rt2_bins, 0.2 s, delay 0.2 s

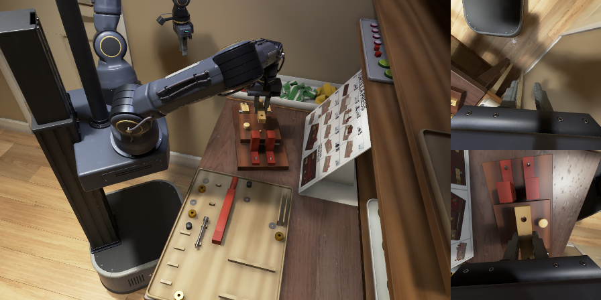R 500 -159 907, -1 0 -100, -93 37 1, 23. L 361 299 936, 0 -1 -100, 0 100 -1, 30. Base. Camera 1 -945 1601, 30 65 -70, 92 -39 3

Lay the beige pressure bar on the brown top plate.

0 128 128 115 128 128 128 255 128 128 128 128 128 128 185 128 128 128
